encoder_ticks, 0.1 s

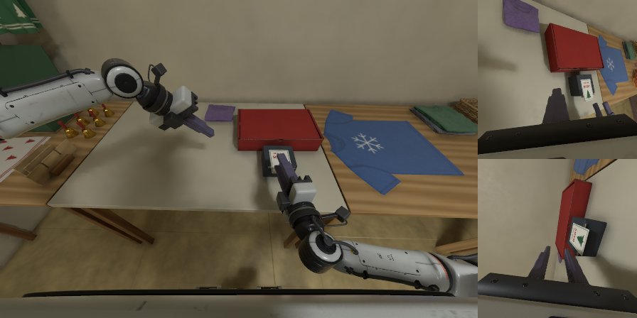R joints 25 46 -77 134 -45 -77 -4, 462 -131 149, 98 9 -17, -17 1 -98, 36. L joints 86 47 -84 100 92 -56 55, 552 95 199, 31 -52 -80, -3 -84 53, 0. Torso joints 339. Base. Head 0 50. Camera 147 0 544, 64 0 -77, 0 -100 0
2330,2566,1172,3570,1533,1174,2002,36,3026,2585,1089,3188,3097,1406,2677,0,339,0,0,2048,2047,2616

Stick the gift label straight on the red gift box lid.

2315,2554,1152,3589,1567,1086,1984,36,3026,2585,1089,3188,3097,1406,2677,0,339,0,0,2048,2047,2615
